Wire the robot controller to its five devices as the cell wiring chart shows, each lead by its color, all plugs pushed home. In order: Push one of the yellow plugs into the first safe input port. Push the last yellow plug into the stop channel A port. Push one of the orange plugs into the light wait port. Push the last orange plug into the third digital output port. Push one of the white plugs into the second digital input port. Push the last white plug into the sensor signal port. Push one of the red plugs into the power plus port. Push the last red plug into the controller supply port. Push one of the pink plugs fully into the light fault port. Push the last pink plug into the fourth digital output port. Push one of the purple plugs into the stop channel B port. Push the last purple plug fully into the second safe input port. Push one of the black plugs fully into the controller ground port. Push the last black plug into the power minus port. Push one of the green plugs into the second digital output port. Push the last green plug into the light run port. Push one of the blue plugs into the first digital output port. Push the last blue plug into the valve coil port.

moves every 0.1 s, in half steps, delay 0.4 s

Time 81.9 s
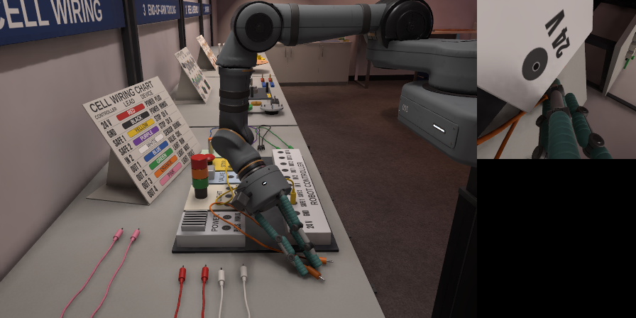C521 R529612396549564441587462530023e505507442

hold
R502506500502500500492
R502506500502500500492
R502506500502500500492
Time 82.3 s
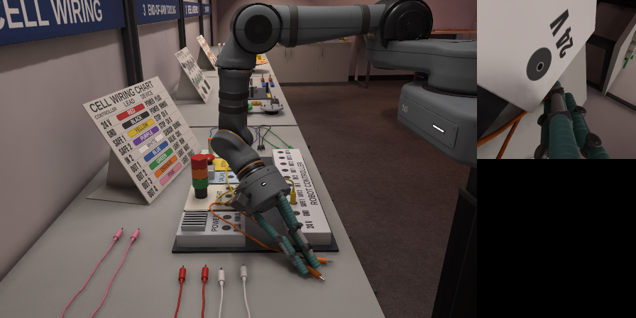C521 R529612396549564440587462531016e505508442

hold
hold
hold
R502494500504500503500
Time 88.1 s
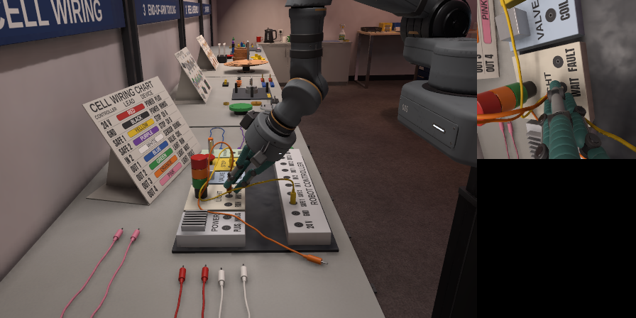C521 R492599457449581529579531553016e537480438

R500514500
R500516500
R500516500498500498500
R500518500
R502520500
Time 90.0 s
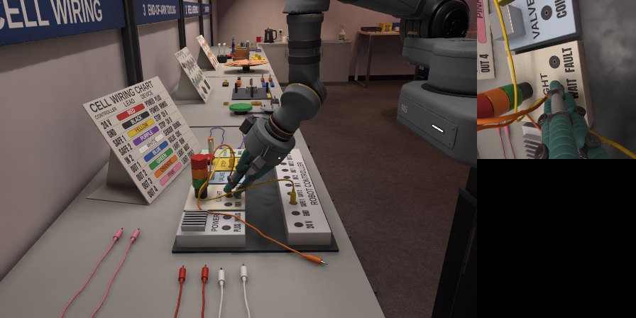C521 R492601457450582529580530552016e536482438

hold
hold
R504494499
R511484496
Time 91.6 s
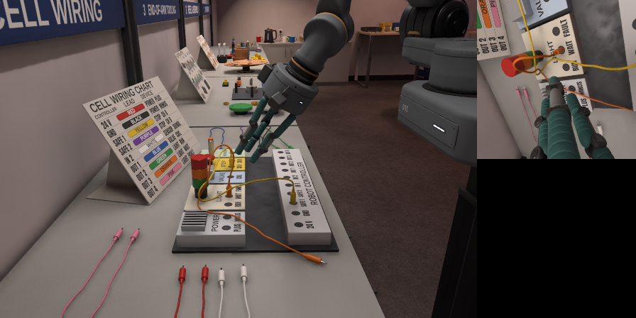C521 R502572443450585514581541541028e556454440

R562516419478498472500
R565540434487494468500
R563564449497492467500
R548582465509490469500
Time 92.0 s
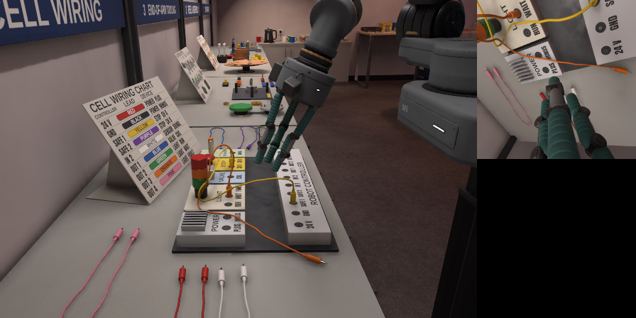C521 R515570421465593492588536530028e562448439

R532584477514492474500
R517576482515496480500
R510558489512498486500
R507538495508500491500
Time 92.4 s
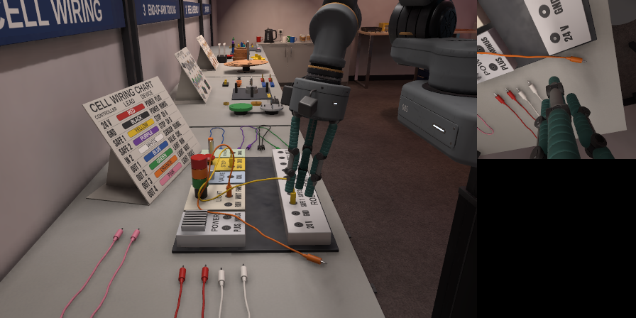C521 R527581410485598488593518533028e557451433

R502522498505500497500
hold
hold
hold
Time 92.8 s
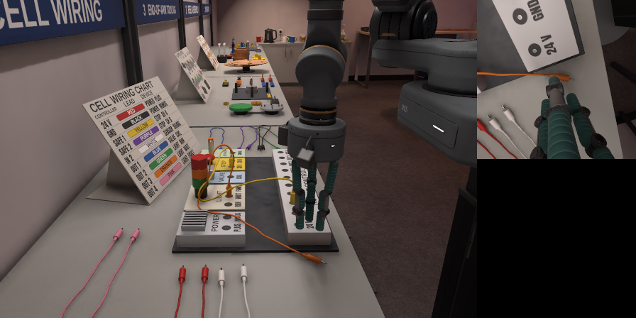C521 R531596407499600499593501537028e539463416

hold
R503508496498498498500
R505516495495496493500
R507526493494492489500
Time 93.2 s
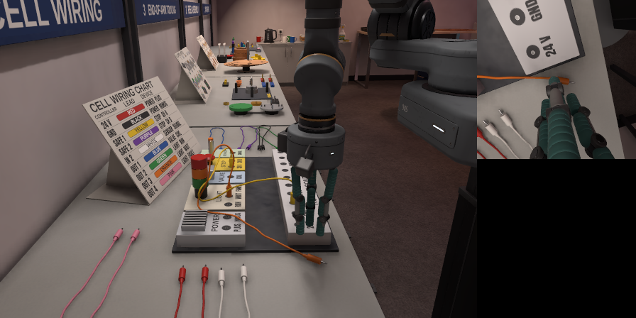C521 R531598407500600500593500537028e537466413

R510534489490490486500
R510542487488490484500
R510542487486488484500
R508534489488490486500
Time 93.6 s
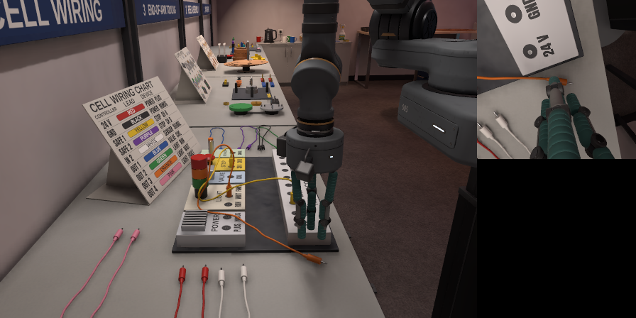C521 R531600406503600498592498539028e536467414

R505524493491494491500
R503518496
R502516498
hold
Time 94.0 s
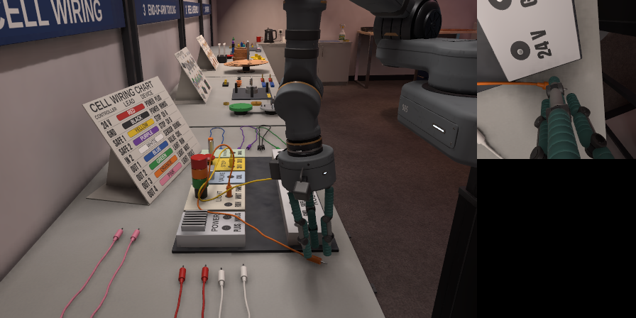C521 R534609403516598491588490547028e531477416

R498502500
R498500500
R500500500500500500486
hold
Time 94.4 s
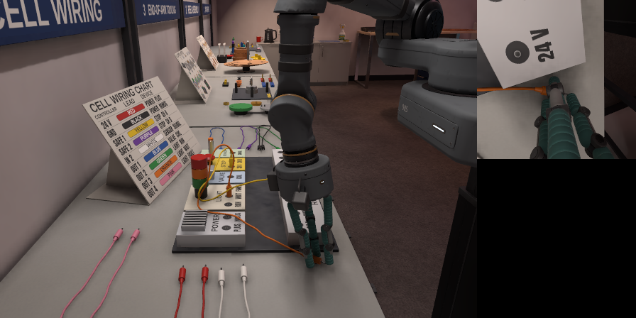C521 R535613403519598489587489549028e529483417

R500500500
hold
R500502500500500500491
R500502500500500500492
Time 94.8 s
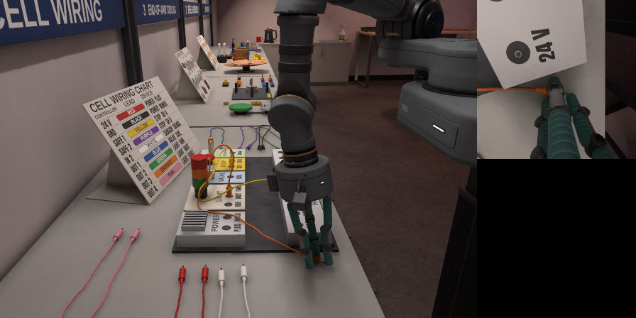C521 R534613403519598488587489549025e529483417

R500502500500500500492
hold
hold
hold
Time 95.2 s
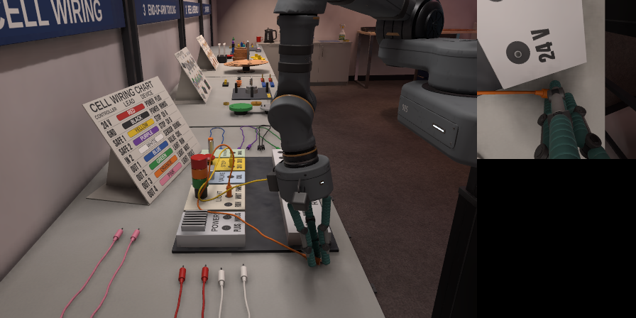C521 R534613403519598488587489549016e529483417

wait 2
R499496494
R499494484
R500494465
R500494449
R498496435
R498500427
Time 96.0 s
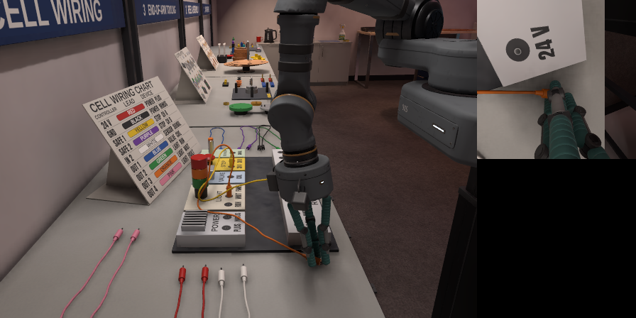C521 R534613402519598488587489549016e529483417

R497502429
R498504439
R499506455
R501506472
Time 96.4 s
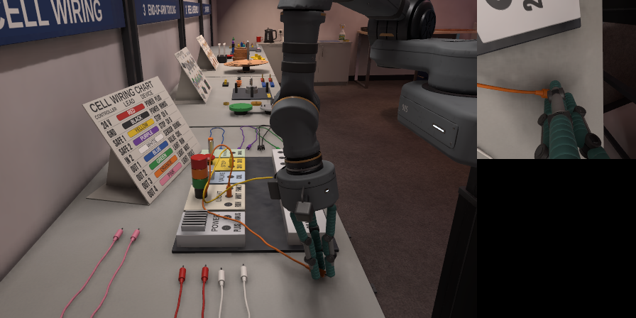C521 R534612390519598489587489549016e529482408

R498504488
R499502496498500500510
hold
hold
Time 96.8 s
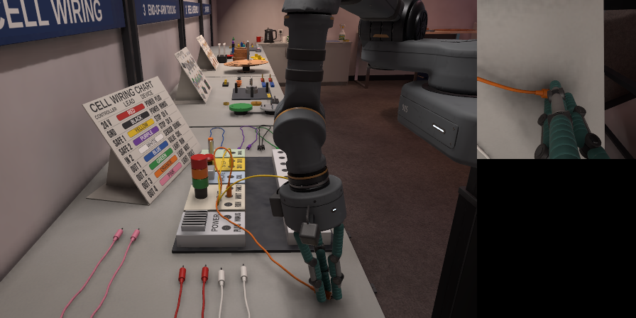C521 R534613378519598489587489549016e529483397

hold
R500498502
R495486503498500498500
R493474505497500495500
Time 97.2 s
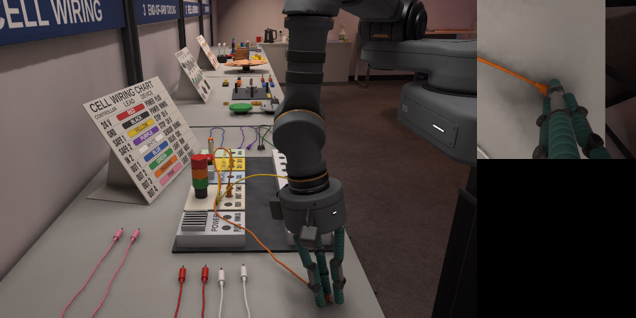C521 R534613377519597488587489549025e529484396

R487472508494500489500
R480478513489500480503
R475482516486500473500
R475486518484500471500
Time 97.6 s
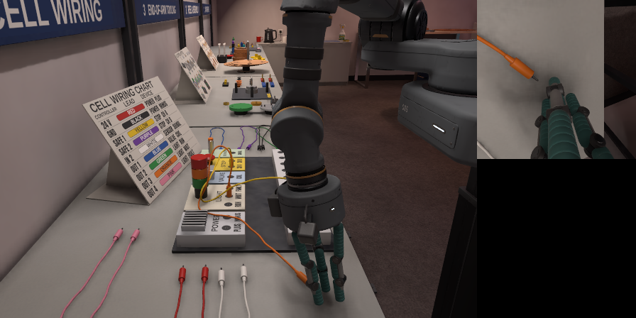C521 R533611377520597487586489549026e528483397

R475490518482500473500
R475492518484500475500
R477494517485500477500
R480498513489500482500
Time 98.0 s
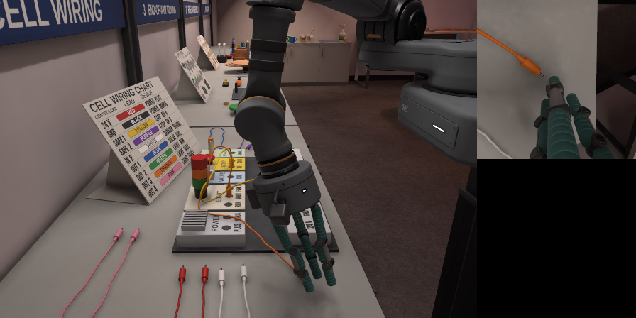C521 R529606380535591479584479550029e519482405

R484500512494500487500
R488498510495500491500
R493498505
R498500502
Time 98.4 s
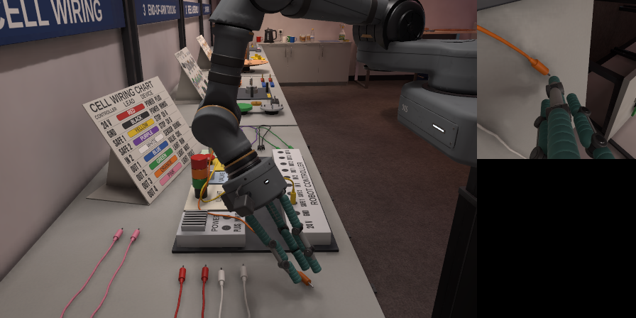C521 R523604384551580469579470554029e507490415

hold
hold
R500498500500504502500
R502494502500508502500
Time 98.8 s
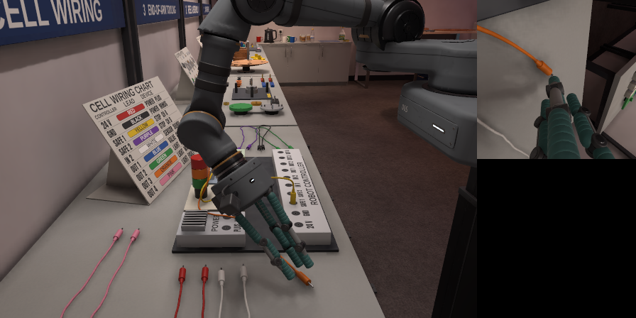C521 R521604386555576466577468554029e503494419

R500490512500516502500
R498490522500522502500
R499490530502528502500
R498492536502534500500
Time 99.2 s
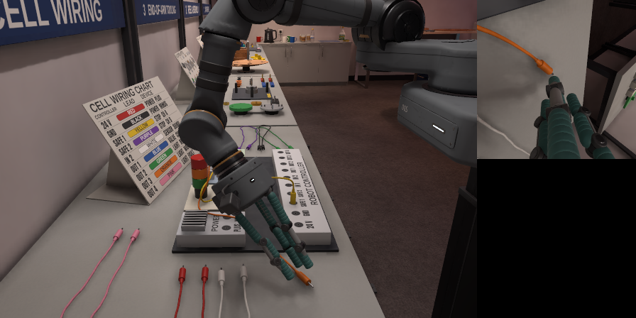C521 R521604385554577465579469553029e503494419

R498496538504536501500
R498500540506536501500
R499502534506530503500
R499504528506524503500
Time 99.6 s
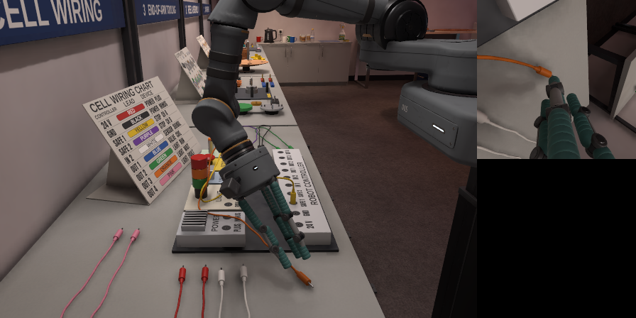C521 R520602391545578457588470537029e506489427

R499506518506516503500
R500508512504508503500
R499506506502504502500
hold
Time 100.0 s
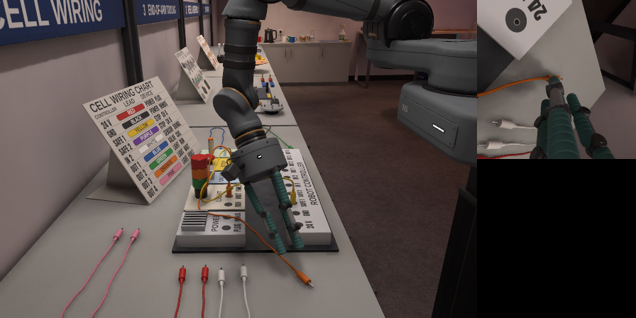C521 R520602399532580450595470513029e510486438

hold
R503504496496500497500
R506508491493500495500
R507514483487500494500
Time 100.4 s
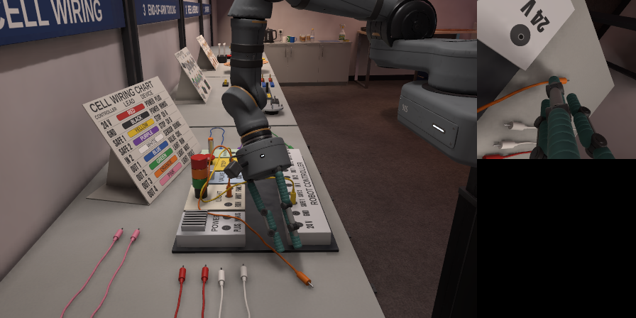C521 R520603401527582450596472506029e512485441

R510520477483500491500
R512524474480500489500
R512526474480498489500
R509522479483500491500
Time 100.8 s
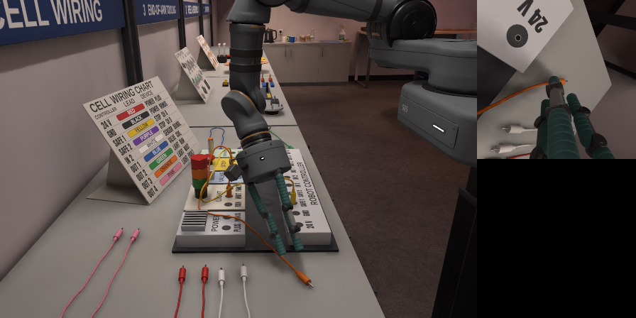C521 R521604400529579447595470507029e512487441

R508514485487500494500
R505514493
R500516498
R498510500
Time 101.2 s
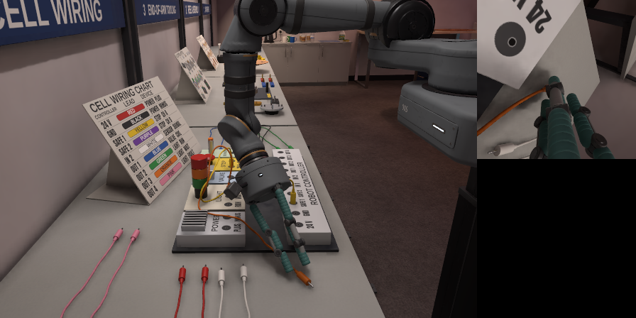C521 R523610394536568436592463513029e507500443

R500510500500502500490
R500510500502502500490
R500510500502500502490
R502508500502500500490
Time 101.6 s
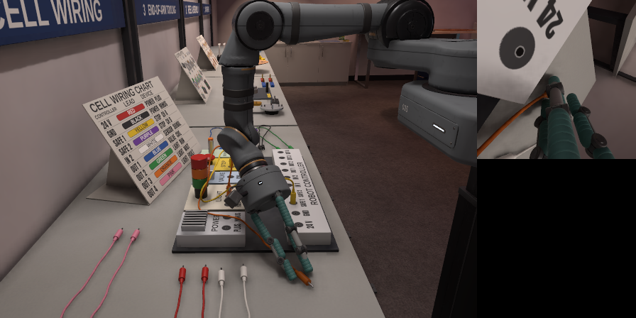C521 R524612393538564433591462515029e506507443

hold
hold
hold
hold
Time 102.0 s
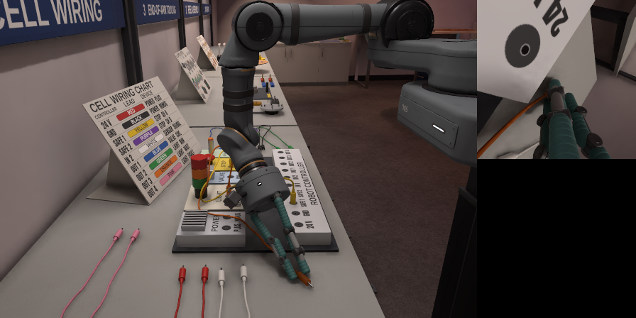C521 R523612393537564433591462515018e506507444

R504506501502498500492
R504506501502498500492
R504506499502500500492
hold
hold
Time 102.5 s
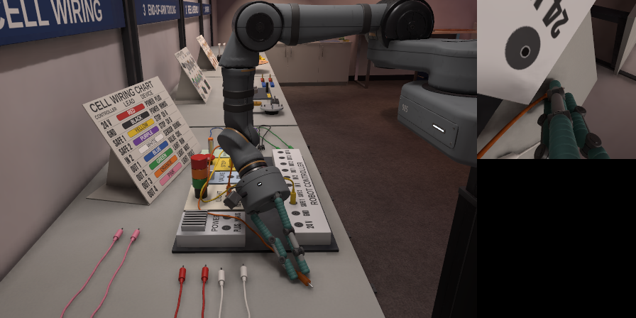C521 R523612393537564433591462514016e506507444

hold
R506492501
R506478503504500501500
R501456508505504505500
R500436514507506507500
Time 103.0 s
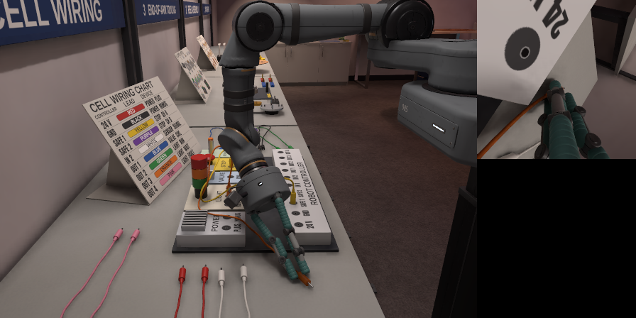C521 R523613393537564433592462514016e506507444

R496418522509510509500
R494410527510512512500
R490408537510516516500
R487412544511520518500e588396534
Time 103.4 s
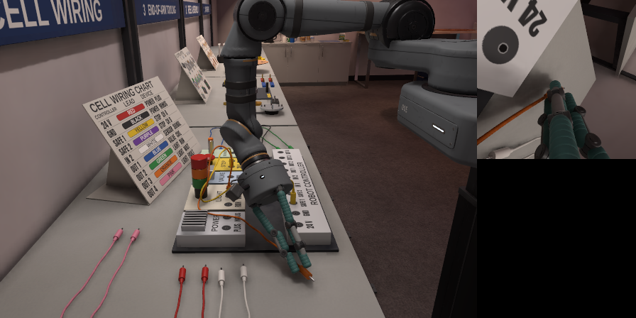C521 R524607393535567434592464512016e508500444

R482422552511522518500
R477434557513522520500
R474452563515522521500
R471464566517524519500
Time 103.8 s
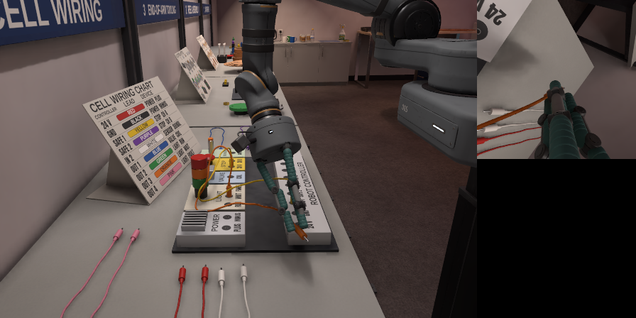C521 R522586401517576437597475497016e526469450

R472476570520524515500
R475486577522524514500
R477494579524524512500
R479498582527522508500
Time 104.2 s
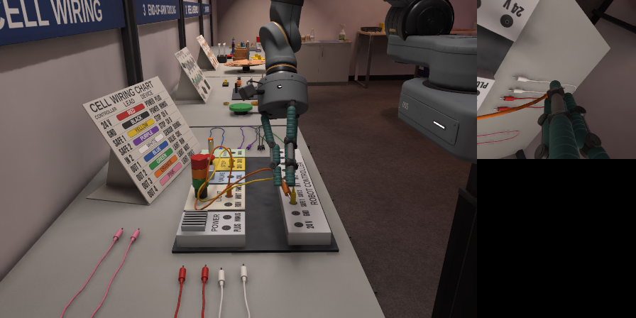C521 R517573412497582443597490480016e540457455

R482500584527522506500
R484502585528524504500
R488502585530524503500
R492502586530522503500
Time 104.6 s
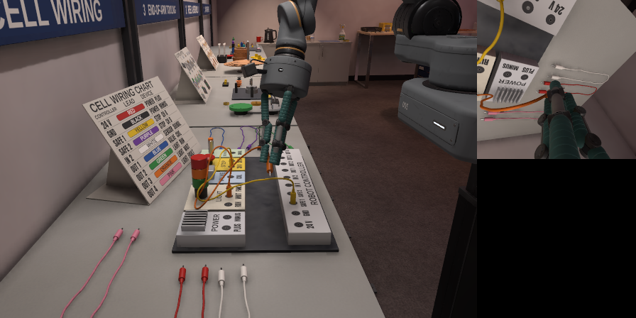C521 R512570429478589460592506462016e552450459

R496502585530520501500
R503500584531520497500
R507500582531522495500
R512502579531520495500
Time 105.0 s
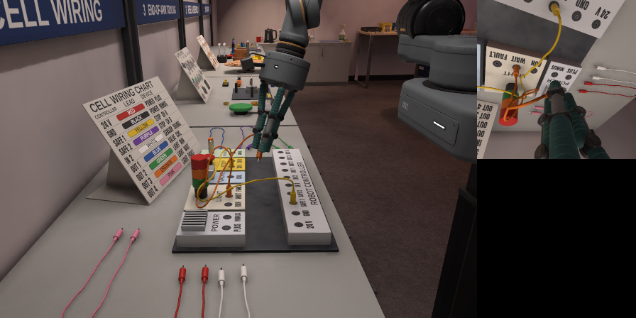C521 R509570448470594483584518449016e557447460

R518504578534518491500
R522502577532516489500
R527504573533514485500
R531506572531512483500e463518492
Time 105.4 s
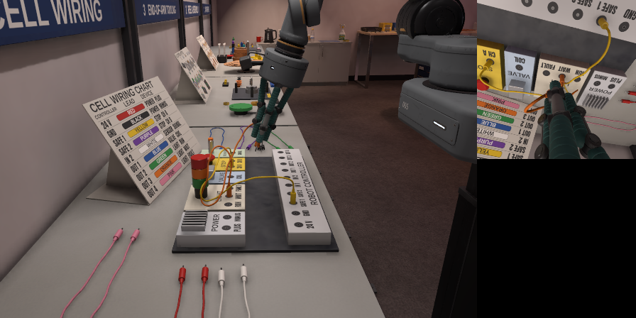C521 R509570466470595508575529441016e557447459

R531508570531512481500e459526493
R532510568530512478500
R529518570528510476500
R528530575524510476500
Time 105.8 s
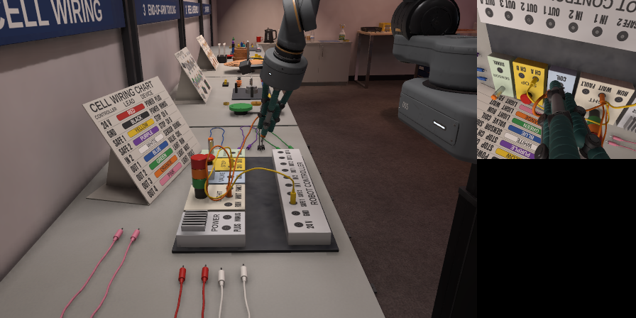C521 R514571483480592533571537440016e552448458

R526544577520512479500
R525556573515512482500
R521562560510506487500
R513560543503502494500
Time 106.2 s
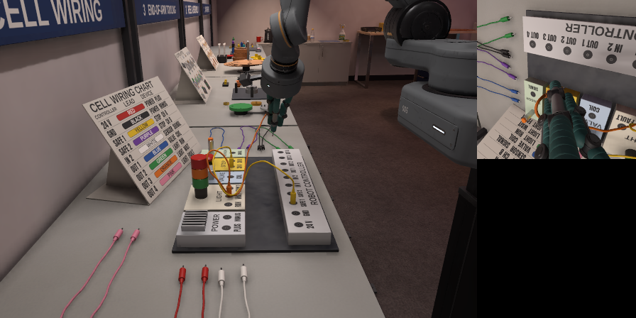C521 R522573499498585553572538442016e542455459

R508546524500500498500
R504532513
R501518504
R500506500
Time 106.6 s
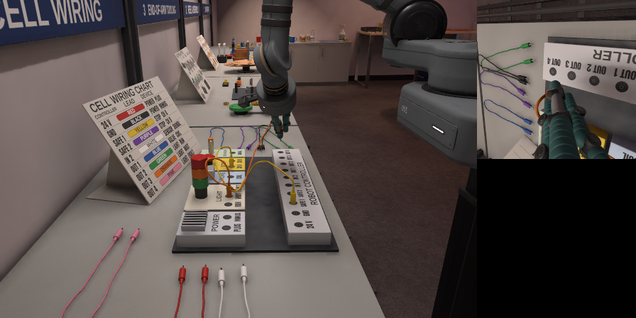C521 R527585515515577562572534440016e529470467

hold
hold
hold
hold
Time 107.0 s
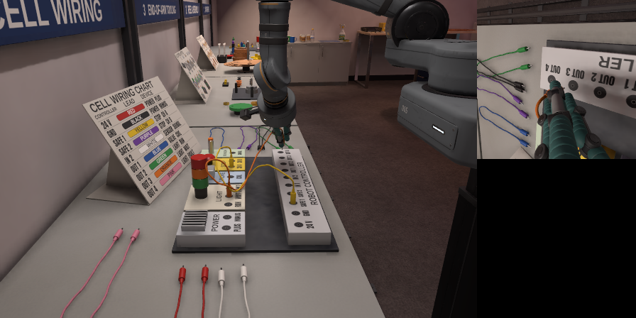C521 R529592518516577562572534440016e526477470

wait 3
R498518498
R497532493500502502500
R497526495
R500514498
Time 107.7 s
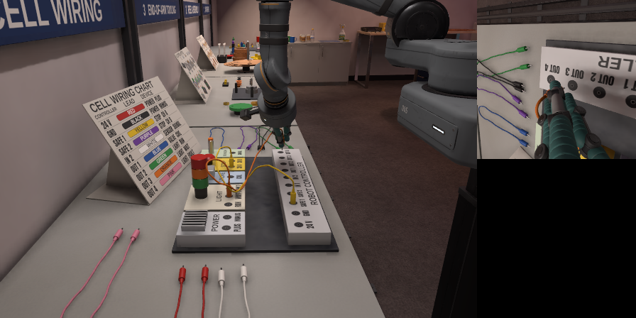C521 R528592518516577562572534440016e527477471

R502510500
R500510500
R498512500
R500512500
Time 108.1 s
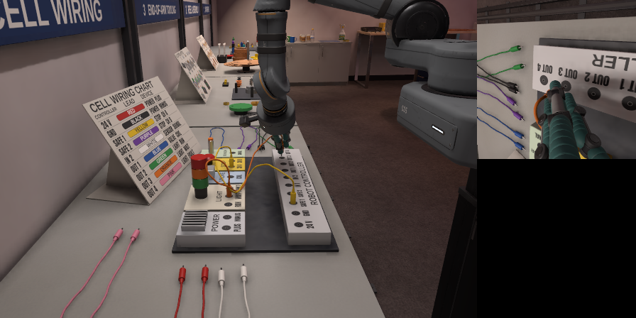C521 R528597517516577562572534439016e524482470

R500508500498498500500
hold
hold
hold
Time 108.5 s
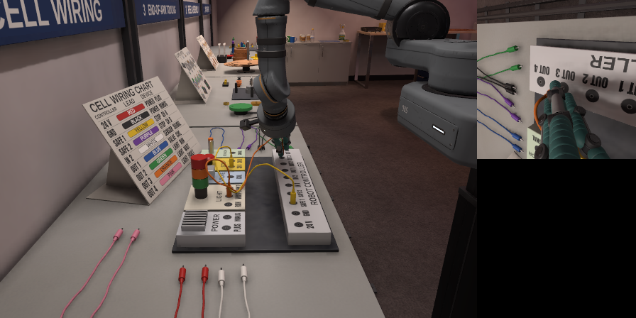C521 R528599518516577562571534439016e524484470

R500502500494500501500
R500500500489500502500
R500502500487500504500
R500502500489500504500
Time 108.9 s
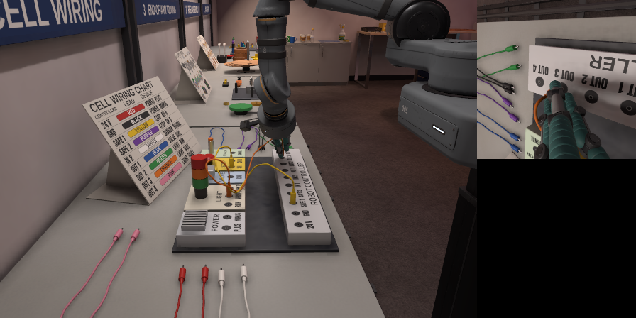C521 R528600518516577562572534440016e524484471

R500506498
R498510498
R498514498498500500500
R498518498
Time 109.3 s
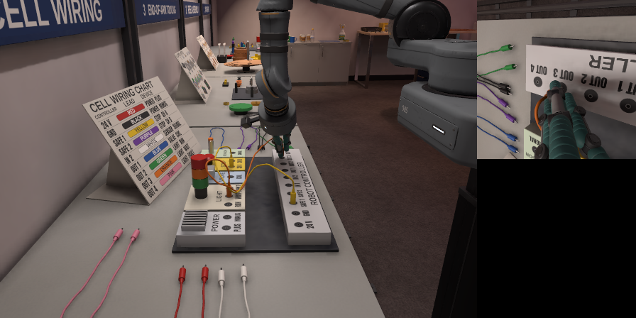C521 R528600518514581557572531437016e526482473

R500520498
R500522498
hold
hold
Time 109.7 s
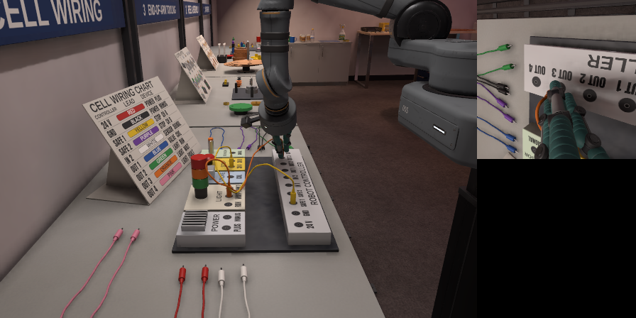C521 R528600517514582556571531437016e527482474

hold
hold
R500512498
R500516498
